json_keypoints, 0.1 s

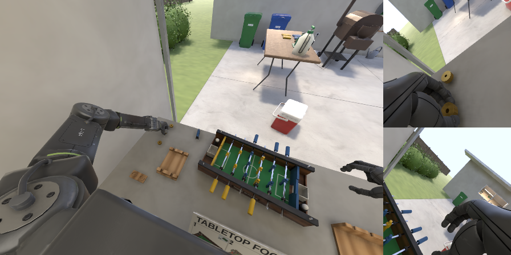R 426 -361 297, 38 14 -91, 86 32 41, 38, tips 12 14 105, 20 64 105, 5 65 105, -8 34 56, -18 33 50. L 573 397 14, 0 -1 -100, -99 -15 0, 17, tips 13 -26 104, 20 -54 105, 5 -56 105, -8 -34 52, -17 -33 47. Base. Camera 126 28 682, 62 24 -75, 36 -93 0
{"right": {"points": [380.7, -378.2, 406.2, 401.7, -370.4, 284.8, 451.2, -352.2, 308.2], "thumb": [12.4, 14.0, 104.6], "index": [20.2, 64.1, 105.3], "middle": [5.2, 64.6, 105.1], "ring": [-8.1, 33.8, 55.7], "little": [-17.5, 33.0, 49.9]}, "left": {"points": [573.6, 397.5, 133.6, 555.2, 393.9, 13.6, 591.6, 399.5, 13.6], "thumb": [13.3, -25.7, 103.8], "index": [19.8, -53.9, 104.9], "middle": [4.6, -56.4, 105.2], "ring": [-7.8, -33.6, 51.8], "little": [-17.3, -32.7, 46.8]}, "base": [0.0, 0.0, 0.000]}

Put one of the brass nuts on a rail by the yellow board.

{"right": {"points": [380.7, -378.2, 406.2, 401.7, -370.2, 284.9, 450.9, -352.1, 308.2], "thumb": [12.5, 13.7, 104.6], "index": [20.2, 64.2, 105.3], "middle": [4.9, 64.0, 105.0], "ring": [-8.1, 33.8, 55.2], "little": [-17.4, 33.0, 50.0]}, "left": {"points": [573.3, 398.0, 138.9, 561.9, 395.5, 18.9, 584.4, 399.0, 18.9], "thumb": [12.2, -30.8, 102.3], "index": [19.3, -52.4, 104.4], "middle": [5.7, -50.9, 103.7], "ring": [-7.9, -33.6, 50.5], "little": [-17.2, -32.7, 44.8]}, "base": [-0.1, 0.1, 0.000]}
